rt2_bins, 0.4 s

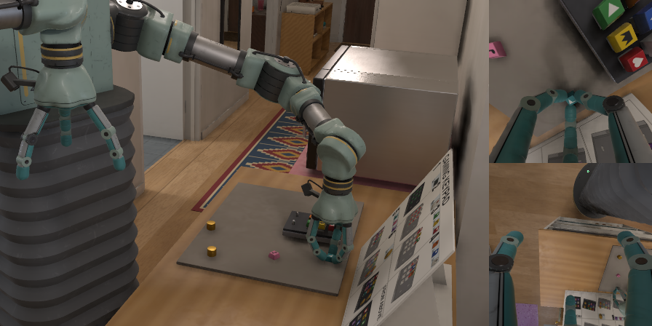R 353 -144 319, 0 0 -100, 0 100 0, 142, tips 0 -82 147, 71 41 147, -71 41 147. L 562 331 24, 0 0 -100, -27 96 0, 15, tips 0 15 147, 13 -7 147, -14 -8 146. Base. Camera 1136 -648 690, -59 71 -38, 76 65 4

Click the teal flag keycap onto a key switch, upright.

0 128 128 128 128 128 128 0 128 128 128 128 128 128 128 128 128 128 128 136 128 128 128 255 128 128 128 128 128 128 128 128 128 128 128 128
